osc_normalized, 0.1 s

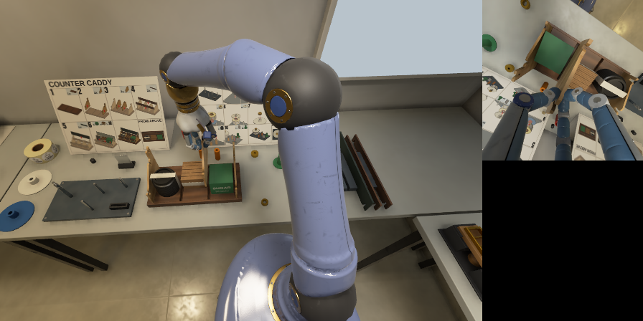R 476 248 223, 0 -7 -100, 0 100 -7, 2, tips 0 -12 146, 7 5 145, -4 5 145. Base. Camera 14 147 743, 60 -3 -80, -5 -100 0

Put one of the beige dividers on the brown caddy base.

[0.003, -0.003, -0.024, 0.000, 0.000, 0.000, 0.95, 0.000, 0.000, 0.000, 0.000, 0.000, 0.000, 0.000, 0.000, 0.000, 0.000, 0.000, 0.000]
